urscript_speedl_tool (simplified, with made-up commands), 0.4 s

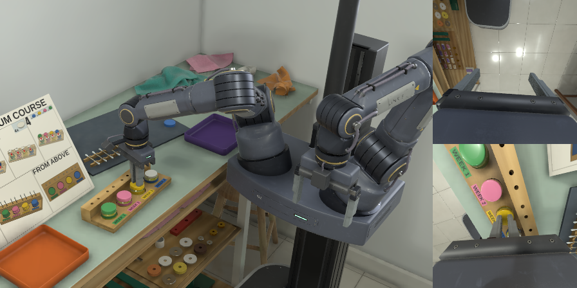R -178 920 1298, 0 100 0, -68 0 73, 12. L 260 714 932, 0 100 0, 79 0 -61, 110. Base. Camera 977, 3 52 85, 100 -5 0

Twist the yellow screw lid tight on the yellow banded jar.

right: speedl(in_tool([-0.101, 0.085, -0.047, 0.00, 0.01, -0.48]), a=5)
right: rq_move(135)
left: speedl(in_tool([0.000, -0.001, 0.000, 0.00, 0.01, 0.00]), a=5)
left: rq_move(0)
set_base([0.000, 0.000, 0.000])
